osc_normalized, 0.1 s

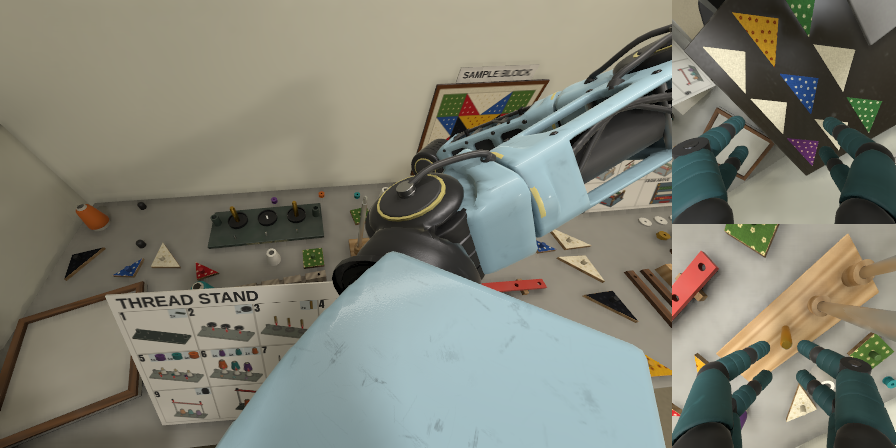R 95 -520 86, 0 0 -100, 99 -14 0, 27, tips 18 -22 131, 19 22 131, -19 21 131, -19 -21 131. L 434 316 313, 0 0 -100, 13 99 0, 80, tips 18 48 131, 19 -48 131, -19 -49 131, -19 48 131. Base. Head -64 52. Camera 84 -67 634, 27 -55 -79, -90 -44 0

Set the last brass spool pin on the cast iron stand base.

[0.006, -0.001, -0.019, 0.000, 0.000, 0.000, 0.52, 0.000, -0.011, 0.003, 0.000, 0.015, 0.003, 0.000, 0.019, 0.006, 0.000, -0.021, 0.006, 0.000, 0.000, 0.000, 0.000, 0.000, 0.000, -0.45, 0.000, 0.000, 0.000, 0.000, 0.000, 0.000, 0.000, 0.000, 0.000, 0.000, 0.000, 0.000, 0.000, 0.000, 0.000, 0.000, 0.000]
